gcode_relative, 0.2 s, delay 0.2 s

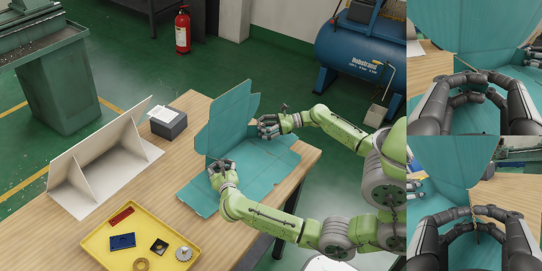R 600 -124 48, 73 63 -27, 63 -77 -10, 0, tips 17 -10 131, 18 4 129, -18 8 132, -18 -7 132. L 600 135 51, 73 -64 -25, -63 -77 13, 0, tips 17 7 133, 18 10 114, -18 11 116, -18 10 136. Base. Camera 74 871 1018, 47 -57 -67, -77 -63 0

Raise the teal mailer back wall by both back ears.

T1 G91 G1 X0.8 Y-0.9 Z0.3 A0.3 B-0.1 C0.3 S0.0
T1 M100 (index) 0.0 -0.9 0.1
T1 M100 (ring) 0.0 1.2 -0.7
T2 G91 G1 X0.2 Y0.9 Z-0.8 A0.4 B0.0 C-0.5 S0.0
T2 M100 (thumb) -0.4 -1.5 -1.8
T2 M100 (middle) 0.0 -1.0 0.8
T2 M100 (ring) 0.0 -0.3 -1.3
